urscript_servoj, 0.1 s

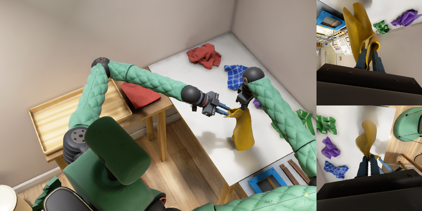R joints 98 40 -87 107 98 -96 160, 739 -111 343, 0 0 -100, -100 4 0, 8. L joints 72 43 -77 124 -131 44 20, 716 -41 263, 49 -71 -51, 87 44 22, 18. Torso joints 692. Base. Camera -148 -445 1620, 40 41 -82, 67 -74 -4
servoj([1.7072, 0.6896, -1.5194, 1.8675, 1.7075, -1.6685, 2.7944]) # right
rq_move(236) # right
servoj([1.2525, 0.7521, -1.3476, 2.1680, -2.2870, 0.7706, 0.3417]) # left
rq_move(213) # left
set_torso([0.692])
set_base([0.000, 0.000, 0.0000])

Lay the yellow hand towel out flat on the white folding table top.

rq_move(237) # right
servoj([1.2473, 0.7357, -1.3495, 2.1507, -2.2977, 0.7696, 0.3379]) # left
rq_move(222) # left
set_base([0.000, 0.000, -0.0001])
